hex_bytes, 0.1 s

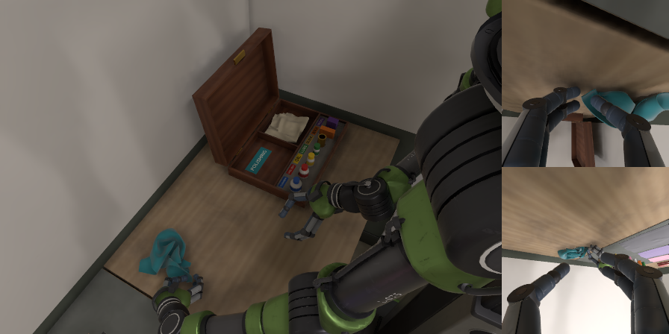R 68 810 438, -72 67 -20, 26 0 -96, 45, tips 0 -32 145, 12 30 146, -12 32 147. L -205 959 346, 19 71 68, -96 0 26, 14, tips 0 16 145, 12 -16 146, -12 -15 146. Base. Camera 983, -3 79 61, 100 3 0

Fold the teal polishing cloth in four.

800800800800800800A43800800800800800800800800800800800800800800800DD68007F280280080C80D800800800800800800
